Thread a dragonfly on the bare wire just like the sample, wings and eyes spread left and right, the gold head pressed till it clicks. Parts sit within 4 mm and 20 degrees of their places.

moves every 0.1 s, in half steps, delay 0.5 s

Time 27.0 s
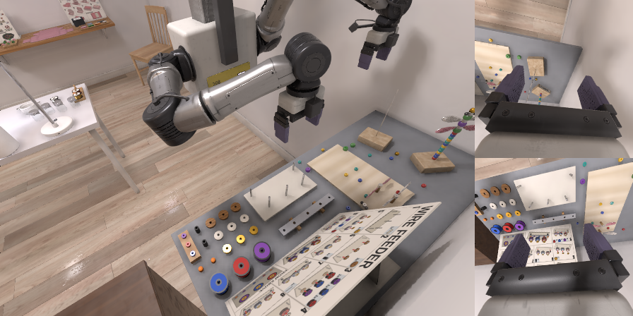C547 R531596358500600500583500556094e455578356 L616601451500600500583500555094e541522444

hold
L499500502
L501500503 B500500499
L501500503
L501500504500498500500 B500500498
L502500507 B500500497
L501500509 B500500496
L503500509500498500500 B499500495
L504500512 B499500494
L504500514500498500500 B500500494
L502500513500496500500 B500500493
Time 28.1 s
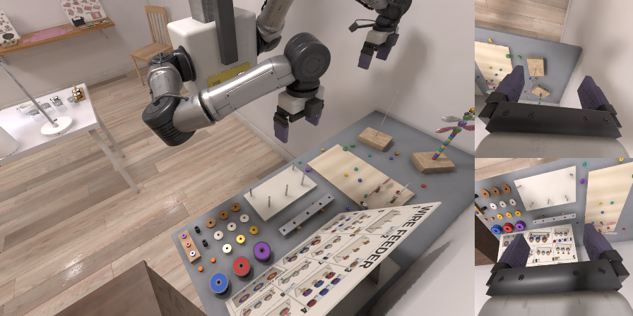C547 R531596358500600500583500555094e454578356 L616601451500600500583500556094e542522444

L504500514500496500500 B500500492
L505500516500496500500 B499500491
L506500519 B499500491
L506500519500496500500 B499500490
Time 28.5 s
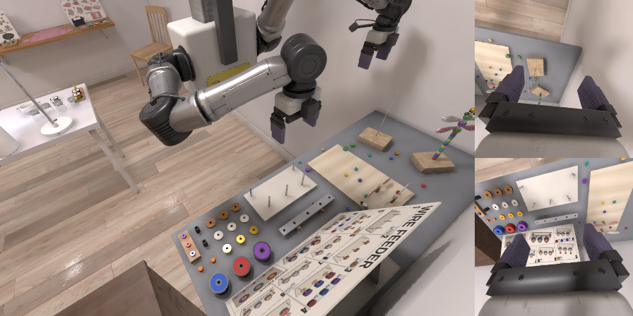C547 R529596357500600500584500554094e452578356 L616601451500600500583500555094e542522444

L506500521500496500500 B500500490
L506500521500496500500 B500500489
L507500523500494500500 B499500488
L506500525500494500500e511492510 B499500487
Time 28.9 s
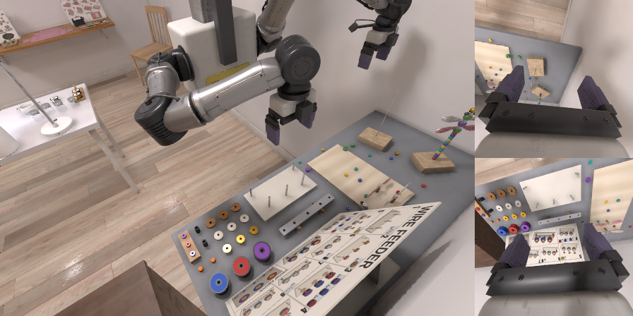C547 R525596356500600500585500552094e449578357 L616601451500600500583500556094e542521443

L506500527500494500500e513492513 B499500487
L508500526500494500500e513494511 B499500486
L509500528500494500500 B499500485
L509500530500494500500 B499500485
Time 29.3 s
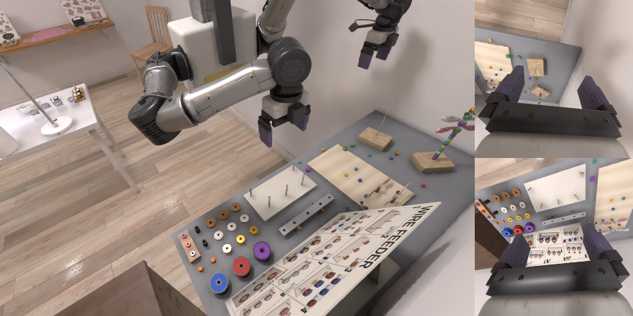C547 R521596354500600500587500549094e445578358 L616601451500600500583500555094e543521442

L508500532500494500500 B499500484
L508500532500494500500 B499500483
L510500535500494500500 B499499483
L510500535502492501500 B499499483
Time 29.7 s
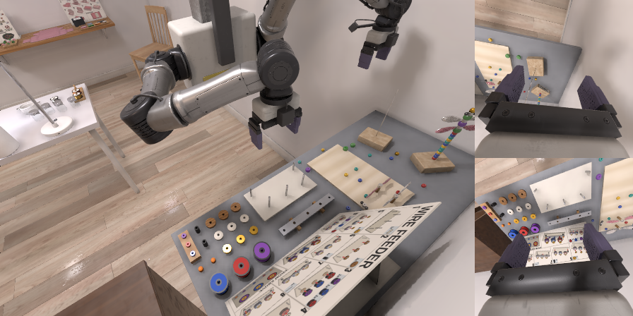C547 R516596353500600500589500546094e439578359 L617601451500600500583500556094e543519442

L510500535502492501500 B499500482
L511500537501492498500e518490516 B499500481
L510500539500492500500e519488519 B498500481
L510500539500492500500 B498500480
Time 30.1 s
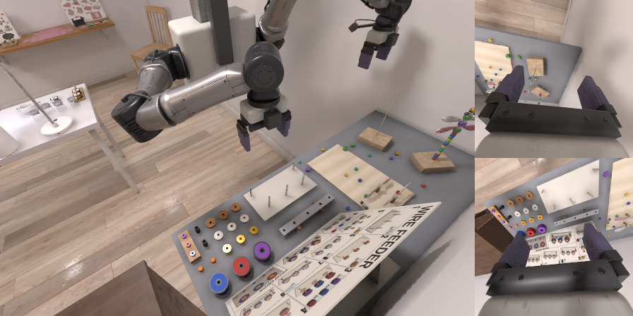C547 R509596351500600500591500541094e433578361 L617601451500600499583500556094e544518441

L512500540500492500500 B499499480
L512500540500492500500 B499499479
L512500540500492500500 B499500479
L511500544500492500500 B498500479
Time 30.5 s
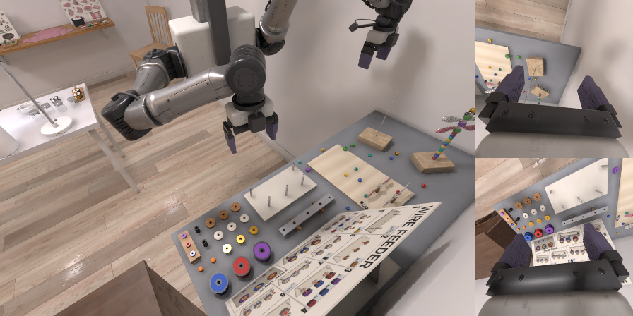C547 R501596350500600500593500536094e425578364 L617601451500600500583500556094e545517439

L513498544500492500500 B498500478
L513500544500490500500e521492520 B499500477
L513500544500490500500e523492520 B499499477
L513500544500490500500e522494518 B498499477
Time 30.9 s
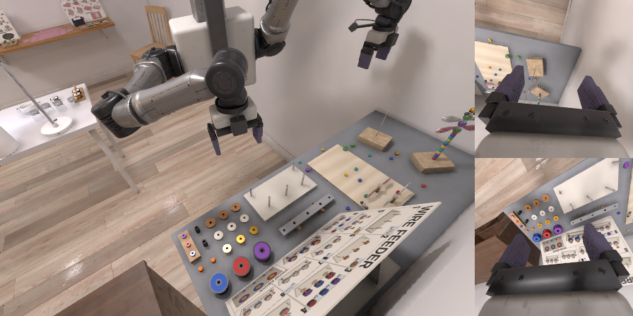C547 R490596348500600500596500529094e415578368 L616601451500600500583500556094e546515438

L512500546500490500500e522494516 B498500477
L513500549501490498500e524494516 B499499477
L514500547500492500500e524494516 B499499477
L513500544502492501500e526496517 B498500476
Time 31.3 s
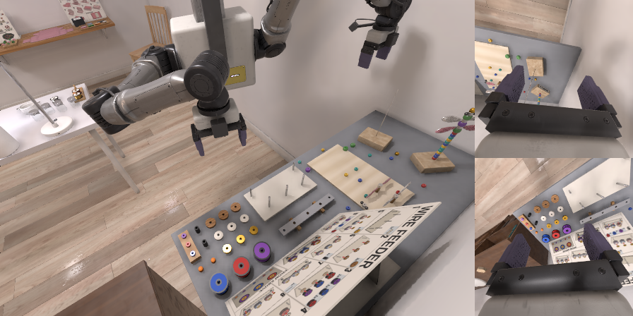C547 R482596348500600500597500524094e409578372 L617601452500600500583500556094e547514437

L515500549502490501500 B498499475
L515500549500490500500 B498499476
L513502549500490500500 B498499476
L515500549501490498500 B499499475
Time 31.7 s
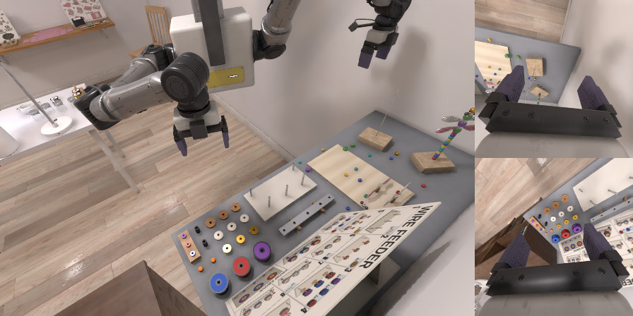C547 R471596348500600500599500517094e400578377 L617601452500600499583500557094e548513436

L513500549500490500500e524494523 B499499475
L513498549500490500500e525494525 B498499475
L515500551500490500500e527496521 B498499475
L515500551500490500500e528496518 B499499475
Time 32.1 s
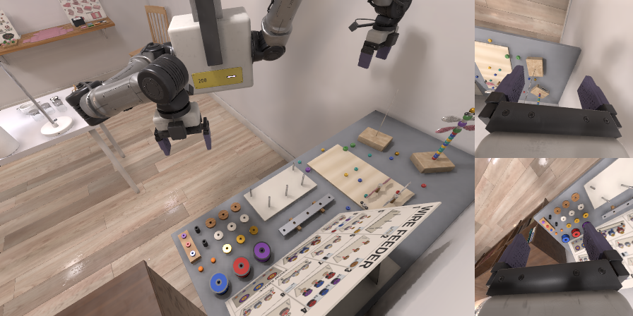C547 R460596349500600500600500509094e392578383 L617601452500600500583500556094e550512434

L515500549500490500500e527496520 B499499475
L515500549500490500500e525498521 B498499475
L515500551500490500500e525500519 B498499475
L515500551500488500500e525498519 B499499475
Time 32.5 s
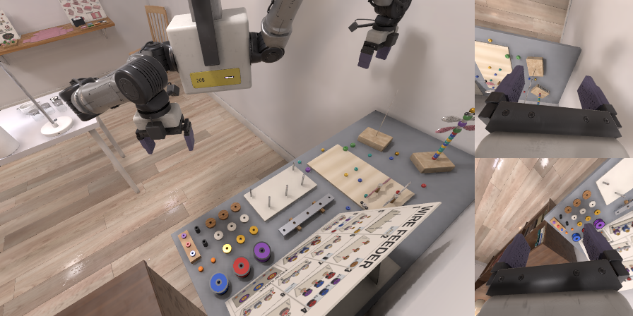C547 R449596350500600500600500501094e383578390 L617601452500600500583500556094e550511433

L514500547501490498500e525496521 B499499475
L516500547501490498500e525498519 B498499475
L515500551502490501500e527500520 B498499475
L515500551502490501500 B499499476
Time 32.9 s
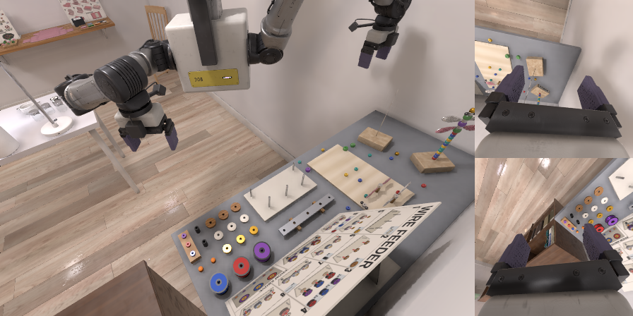C547 R436596353500600500600500493094e373578399 L617601452500600499583500556094e552510431

L514500547500490500500 B499499476
L514500547500490500500 B499499476
L515500549500490500500 B499498476
L514500547500490500500 B499498477
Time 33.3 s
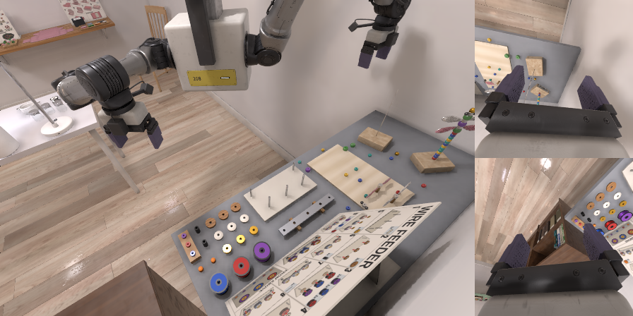C547 R427596356500600500599500486094e368578405 L617601452501600499583500556094e552509430

L514502547500490500500e525498525 B498499477
L516500547500492500500 B498499477
L516498547500492500500 B499499477
L511500544500490500500 B499499477
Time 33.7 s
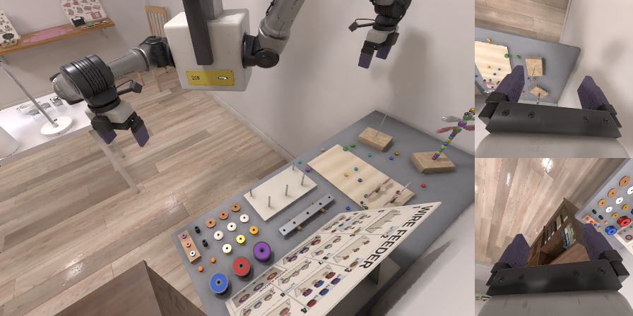C547 R416596360500600500598500479094e361578414 L617601452500600500582500557094e553510428

L511502544500490500500 B499499478
L515500545500492500500 B499499478
L515498543500492500500e522500522 B500498479
L513500542500492500500e520500521 B500498479
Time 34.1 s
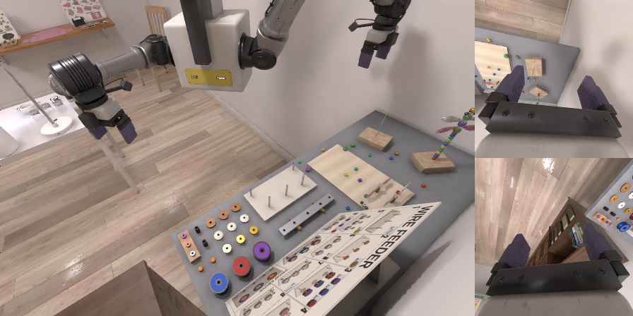C547 R407596365500600500596500472094e355578422 L617601453500600500582500557094e554509428

L510502541503492499500e519502519 B499499480
L514500540503492499500 B499499480
L514498540500492500500 B499499481
L511500537500492500500 B499499481
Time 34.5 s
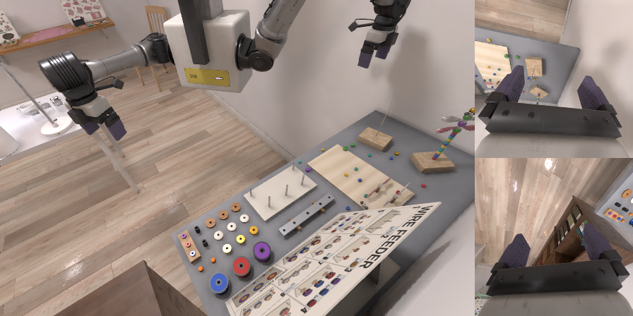C547 R397596370500600500594500465094e350578431 L617601453500600499582500557094e554510426

L511500537500492500500 B499499481
L511500537500492500500 B499499482
L513500536500492500500 B500499483
L512500534500494500500 B500499483
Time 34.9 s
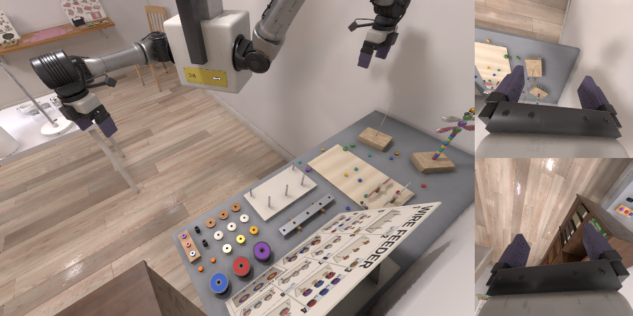C547 R388596376500600500591500458094e345578440 L617601453500600500582500557094e554510425

L508502532500494500500e520510503 B499499484
L510500533500494500500e519514494 B499499485
L511500531500494500500e519514494 B500499485
L509500528500494500500e518514496 B500499485
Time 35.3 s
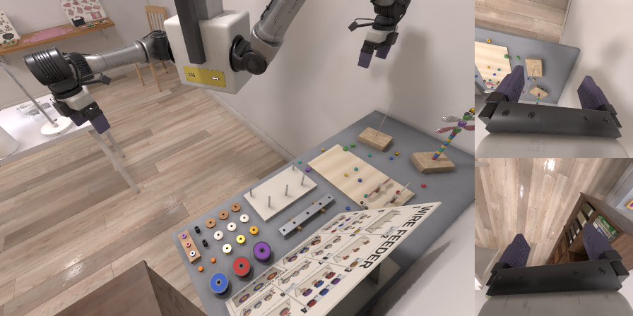C547 R382596380500600500589500454094e343578446 L617601453500600500582500557094e554511424

L508500528500494500500e519514494 B499500486
L508500528500494500500e517514493 B499500487
L509500524500496500500e516514495 B500499488
L507500523500496500500e516516495 B500499488
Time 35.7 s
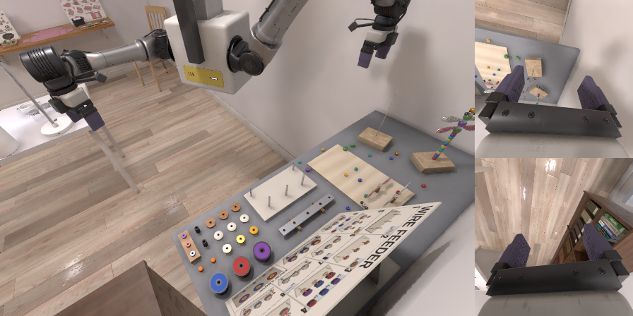C547 R376596385500600500586500450094e340578453 L617601453500600500582500557094e554513421

L507500523500496500500e517516493 B500499489
L508500522500496500500e515514492 B500499490
L506500519500496500500e515512494 B500500491
L504500518502496501500e513514494 B500500491
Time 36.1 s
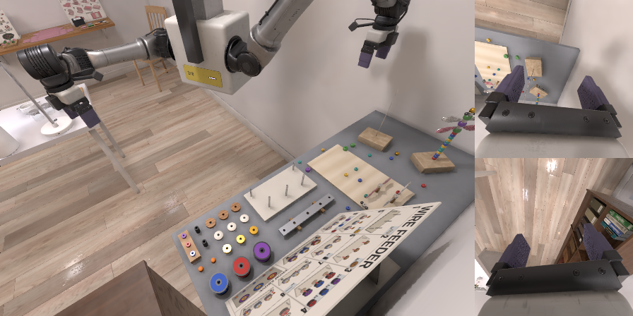C547 R372596389500600500584500446094e339578458 L617601453500600499582500557094e555516416

L505500516500496500500e513514494 B500499492
L506500515e512512496 B499499493
L504502514500498500500e509510497 B499500493
L506500513e509510497 B500500494
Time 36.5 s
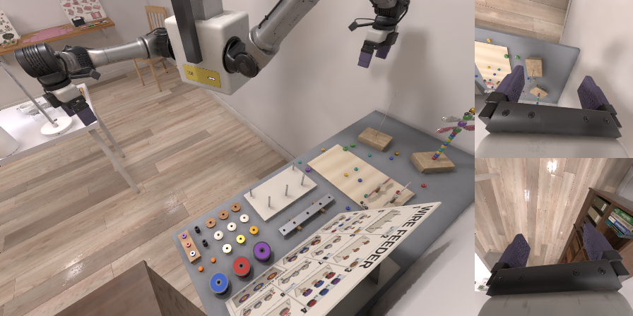C547 R368596393500600500582500443094e337578463 L617601453500600499582500557094e556520412

L504498508500498500500e508510496 B501500495
L501500509e508508496 B500500496
L501502509500498500500e506508496 B499500496
L504500508 B500499497
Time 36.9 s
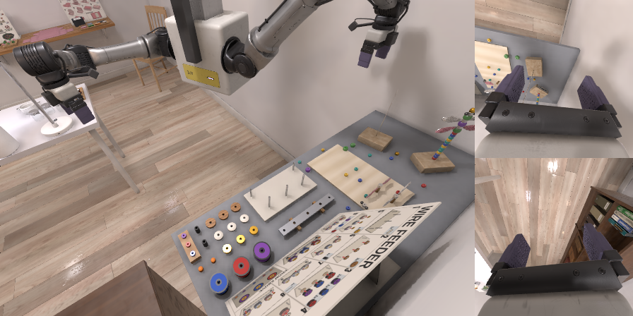C547 R365596395500600500581500441094e336578466 L617601453500600499582500557094e557522409

L501500503 B500499498
hold
L501500503
hold
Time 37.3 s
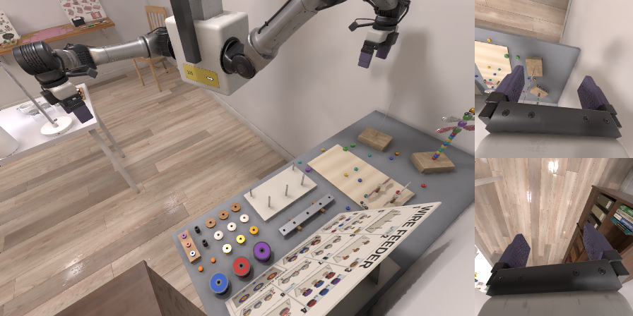C547 R363596397500600500580500440094e336578468 L617601453500600500583500556094e557525407

hold
hold
hold
L504494482500500500460e498514480
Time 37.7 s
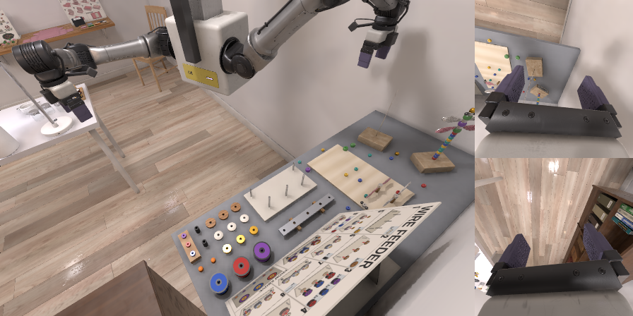C547 R362596398500600500579500439094e335578469 L617601453500600500583500556094e557525407

L508490463500500500460e495530458
L515490437500502500460e493548439
L519490418500504500500e489558431
L523492406500506500500e482542446
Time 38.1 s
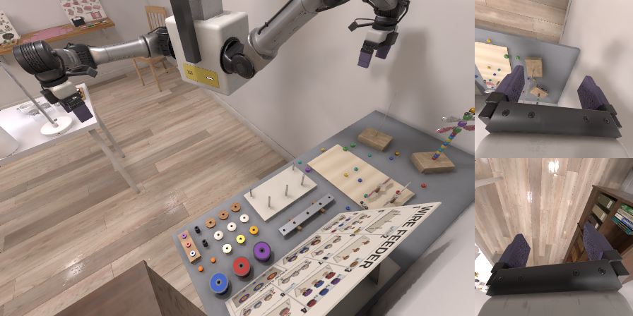C547 R363596398500600500579500439094e335578469 L617601453500600500583500556094e557525407

L525494401498506499460
L523496398498506499460
L523498400498506499462
L523500398500506500500
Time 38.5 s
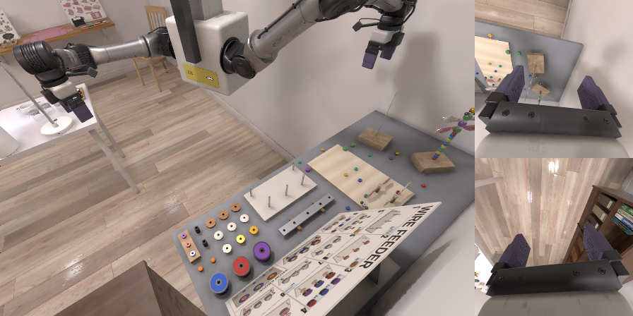C547 R363596398500600500579500439094e335578469 L619599445500600500583500556093e556531398

L525500399500506500500
L525502399498506499500
L523506400498506499500
L523510400498508499500
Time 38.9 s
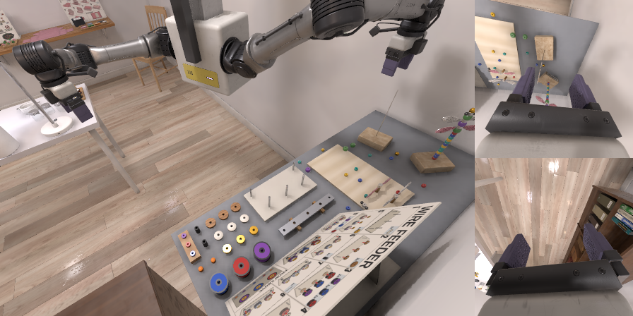C547 R363596398500600500579500439094e335578469 L625598421500600500586500552053e551539387

L523512400498508499500
L524518403498506499500
L524526403500506500500
L522538408500506500500
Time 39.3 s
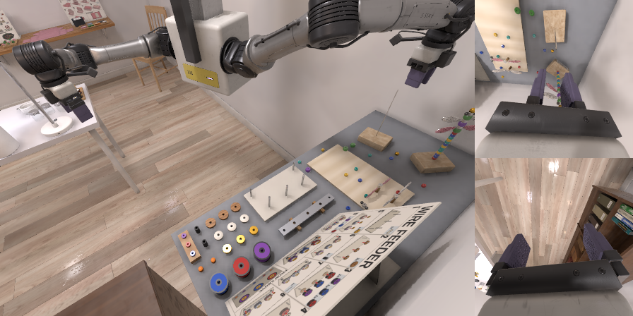C547 R363596398500600500579500439094e335578469 L629598402500600500587500548028e550542384

L520550414498506499500
L518566428498506499500
L515580442498506499500
L511592460498506499500
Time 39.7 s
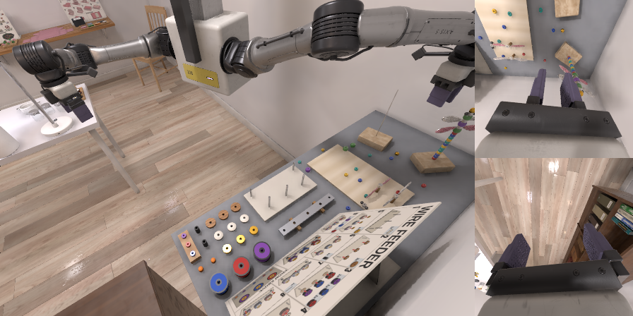C547 R363596398500600500579500439094e335578469 L634601380500600500590500544028e553549382

L506598475498506499500
L504602487498506499500
L503602492498506499500
L501600496498506499500
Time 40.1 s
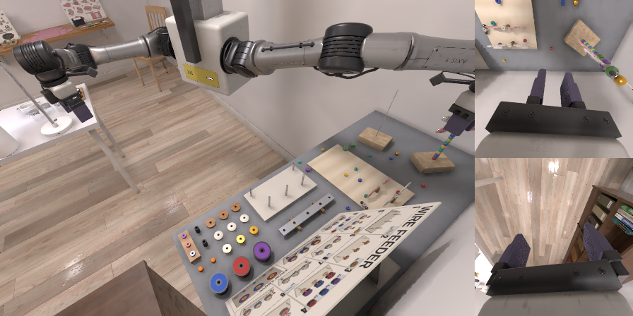C547 R363596398500600500579500439094e335578469 L639614360500600501592500539028e562563383

L501590498500506500500
L500570500
L502546501
L500524500
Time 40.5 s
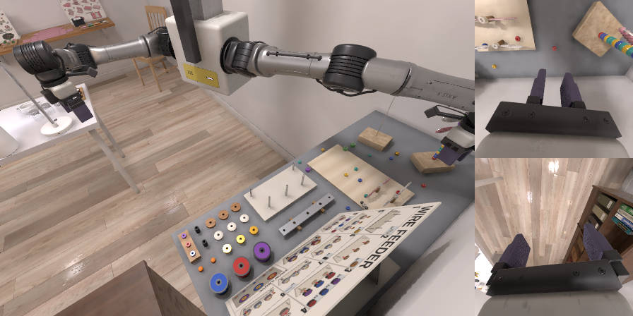C547 R363596398500600500579500439094e335578469 L640633355500600500594500535028e565572383

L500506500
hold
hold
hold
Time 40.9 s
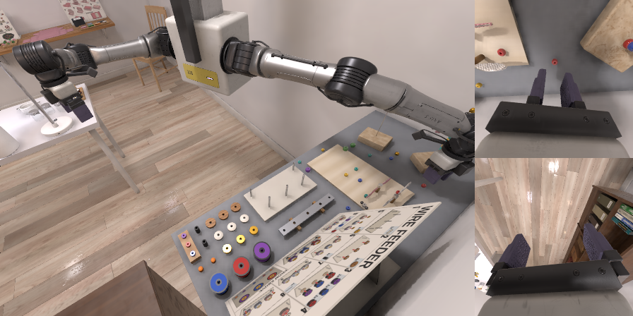C547 R362596398500600500579500439094e335578469 L640652355500600500595500532028e569581385

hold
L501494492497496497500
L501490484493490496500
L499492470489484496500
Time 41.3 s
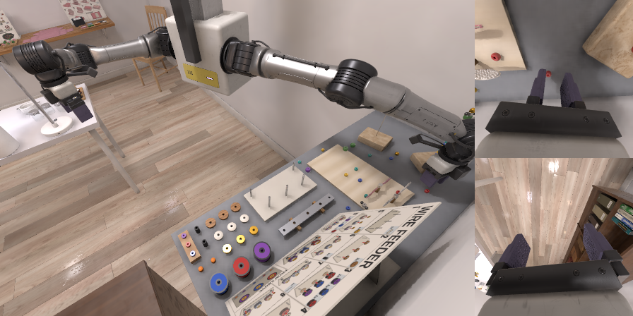C547 R363596398500600500579500439094e335578469 L640655354500600500595500532028e570582386

L499496460485478495500e498492499
L501498454484476492500
L500500456484478491500
L501502465488482492500
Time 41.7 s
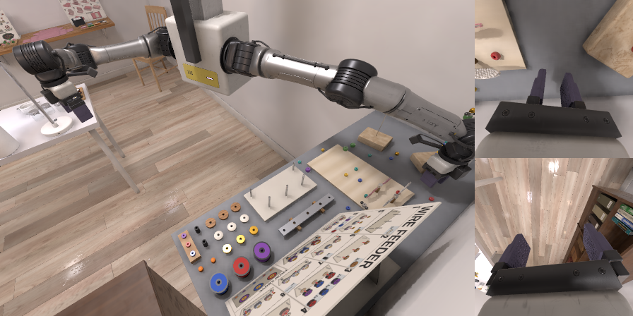C547 R363596398500600500579500439094e335578469 L640655354501600499594500533028e570582385

L501504477491488495500
L501504490
hold
hold
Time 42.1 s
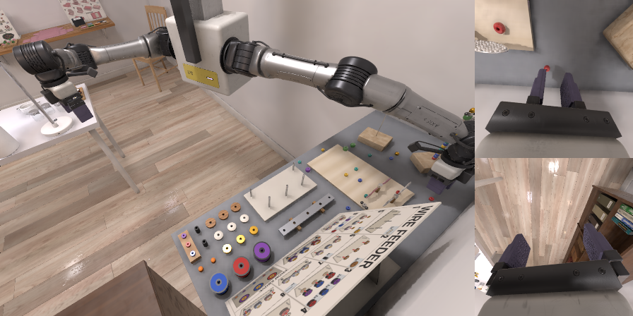C547 R363596398500600500579500439094e335578469 L641654345507599488587500549028e568580384

L500516500
L500530500
L499532502
L498526499
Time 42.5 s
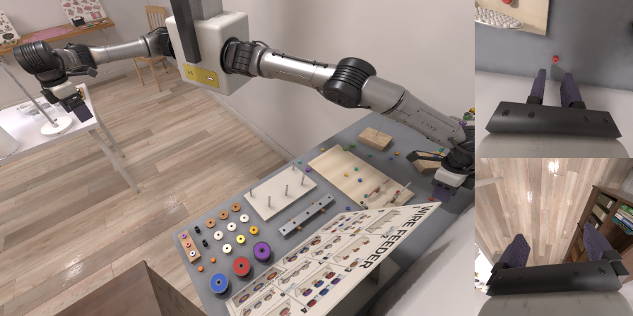C547 R363596398500600500579500439094e335578469 L641654340511598483583500555028e568581384

L501522498
L501518498
L500510500
L500504500
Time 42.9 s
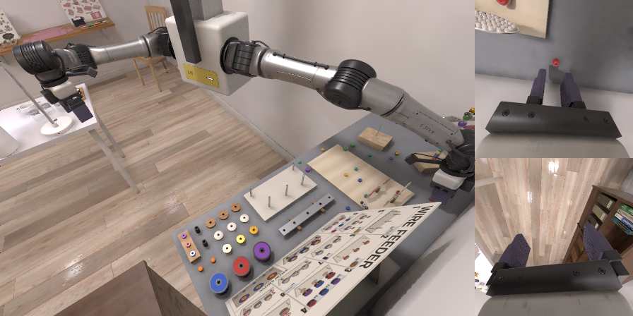C547 R363596398500600500579500439094e335578469 L641658340511598483583500555028e569583385

L500500500
L500500500500500500481
L500500500
hold
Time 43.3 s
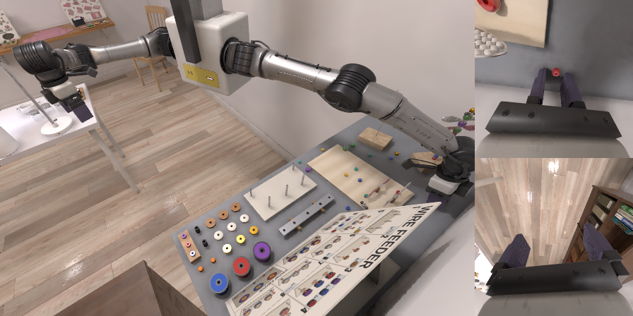C547 R363596398500600500579500439094e335578469 L640663340511598483584500555028e570586386

hold
hold
hold
hold
hold
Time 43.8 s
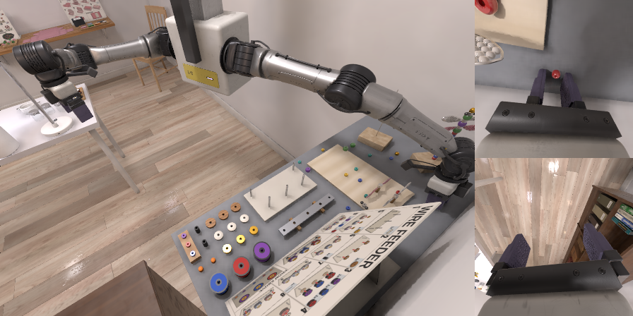C547 R363596398500600500579500439094e335578469 L641663340511598483584500555028e570586386

L500500500500500500497
L500500500500500500497
L500500500500500500497
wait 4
L500482500
L500462500
L499436502
L498416506
L496404511
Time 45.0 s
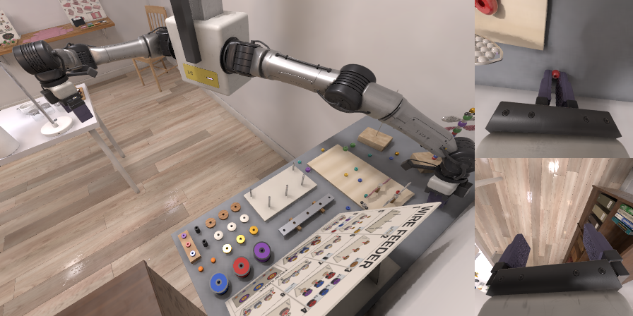C547 R363596398500600500579500439094e335578469 L641663340511598483584500555012e570586386

L495404522
L494404532
L492410542e471430499
L489416553
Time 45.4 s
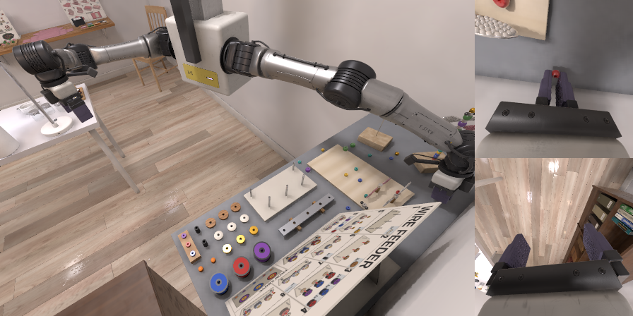C547 R363596398500600500579500439094e335578469 L640655340511598483584500555012e568581384

L485422563
L483430570
L483440577
L483448583
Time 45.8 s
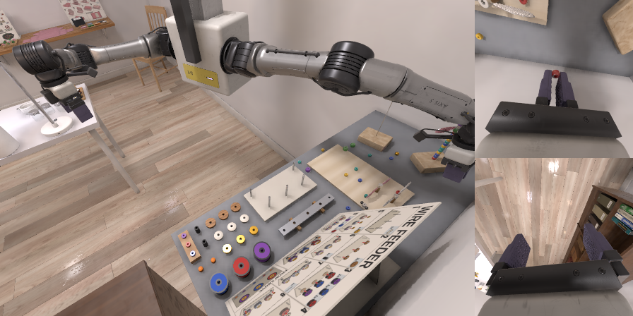C547 R363596398500600500579500439094e335578469 L639631346511598483584500555012e559563381

L481456589
L478464592502500501500
L477470596e484452522
L478476598
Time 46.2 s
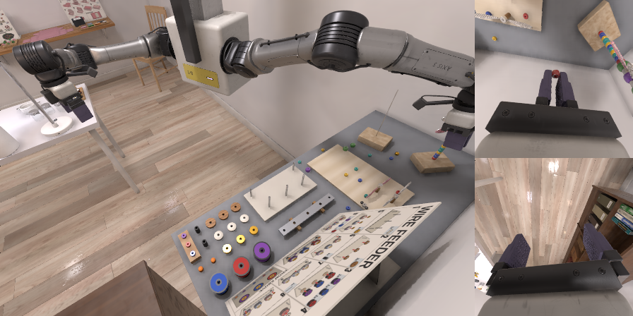C547 R363596398500600500579500439094e335578469 L637616358511598483583500555012e553551381

L479482596
L479488594
L479494588e501496504
L484504568e504508495
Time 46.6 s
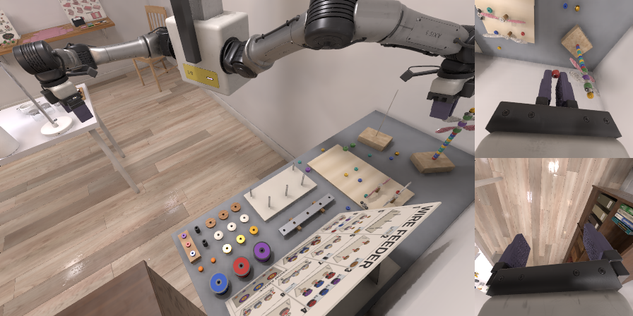C547 R363596398500600500579500439094e335578469 L633606377512598483583500555012e548540385

L489510545
L494508523
hold
hold
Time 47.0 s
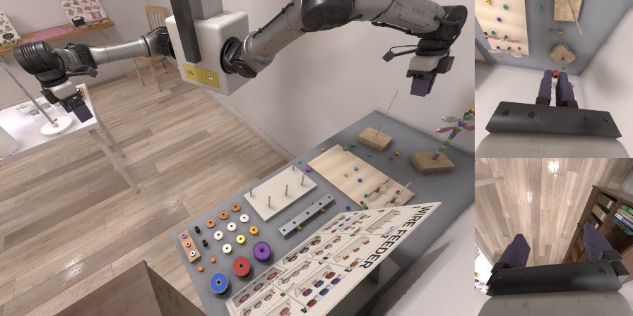C547 R363596398500600500579500439094e335578469 L628601398512598483583500555012e546532390

hold
L500502500
L500508500
L500512500
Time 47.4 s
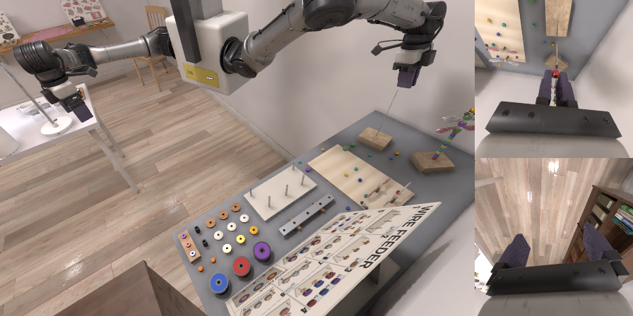C547 R363596398500600500579500439094e335578469 L626602409512598483583500555012e547532390

L500510500
L501510498
L501510498
L500510500
L500510500
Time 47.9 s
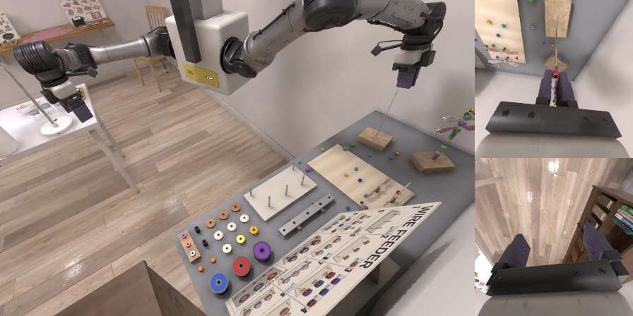C547 R363596398500600500579500439094e335578469 L626603409511598483583500555012e548533390

L500510500
L500510500
L500510500
L500508500
